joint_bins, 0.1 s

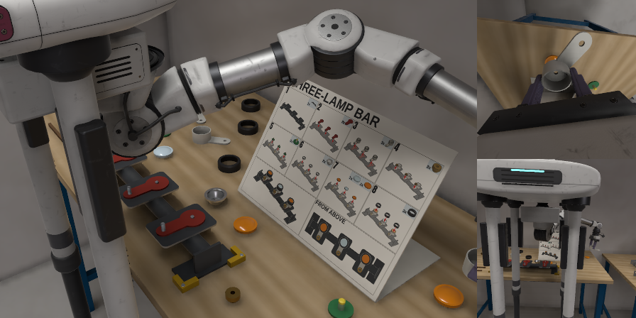R joints 23 110 117 68 59 86 -9, 616 -462 119, -6 19 -98, -95 -31 0, 51. Torso joints 682. Base. Camera -59 -711 711, 50 68 -54, 80 -60 -1

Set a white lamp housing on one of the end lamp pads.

134 129 125 132 133 130 145 95 128 128 128 128
